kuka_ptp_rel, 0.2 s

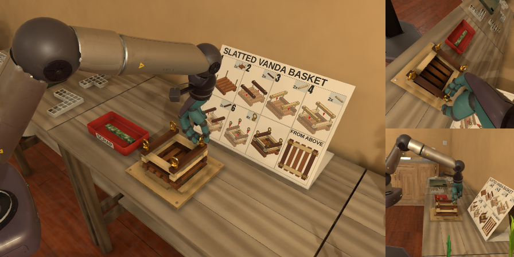R joints 28 43 32 73 -11 70 -104, 596 -76 117, 15 -42 -89, -19 87 -45, 26, tips 15 25 125, 23 66 126, 6 66 126, -10 40 66, -21 39 59. Torso joints 579. Base. Camera 189 -617 672, 46 65 -61, 81 -58 -1

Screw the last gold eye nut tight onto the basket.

GRIP(14.9)
SET_thumb({thumb_x 0.1, thumb_y 3.1, thumb_z 0.2})
SET_index({index_x 0.0, index_y -3.9, index_z 0.0})
SET_middle({middle_x 0.0, middle_y -4.1, middle_z 0.0})
